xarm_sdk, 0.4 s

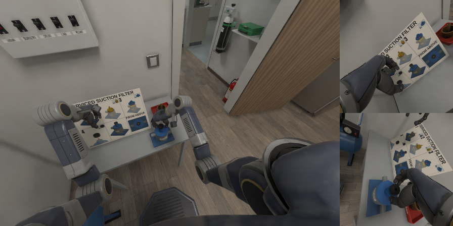R 494 -62 146, 1 -1 -100, 39 92 0, 41, tips 15 19 124, 24 75 125, 7 75 126, -10 41 66, -21 40 59. L 522 249 266, 0 0 -100, -100 0 0, 44, tips 15 -18 124, 23 -76 125, 6 -77 125, -10 -41 66, -21 -39 59. Base. Camera 107 -19 750, 61 -16 -78, -25 -97 0
right.set_servo_cartesian([493.5, -62.4, 145.7, -179.7, 0.4, 156.8])
right.set_gripper_position(362)
right.move_thumb(14.7, 19.0, 124.3)
right.move_index(23.7, 74.9, 125.1)
right.move_middle(6.5, 74.9, 125.6)
right.move_ring(-9.9, 40.5, 65.8)
right.move_little(-21.1, 39.8, 58.7)
left.set_servo_cartesian([522.3, 249.2, 266.3, -179.9, -0.1, -90.2])
left.set_gripper_position(388)
left.move_thumb(14.5, -17.5, 124.2)
left.move_index(23.5, -76.2, 125.2)
left.move_middle(6.5, -76.6, 125.4)
left.move_ring(-9.9, -40.6, 65.7)
left.move_little(-21.0, -39.3, 59.3)
base.move(0.0, 0.0, 0.0)

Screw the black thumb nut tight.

right.set_servo_cartesian([493.3, -61.9, 145.5, -179.8, -0.2, 205.5])
right.set_gripper_position(359)
right.move_thumb(14.8, 19.0, 124.3)
right.move_middle(6.5, 74.6, 125.5)
right.move_ring(-9.9, 40.3, 65.1)
right.move_little(-21.3, 38.8, 59.6)
left.set_servo_cartesian([522.1, 249.2, 266.3, -179.9, -0.1, -90.2])
left.move_thumb(14.6, -17.5, 124.2)
left.move_index(24.0, -76.2, 125.2)
left.move_middle(6.4, -77.1, 125.0)
left.move_little(-21.5, -39.4, 58.8)
base.move(0.1, -0.1, 0.0)
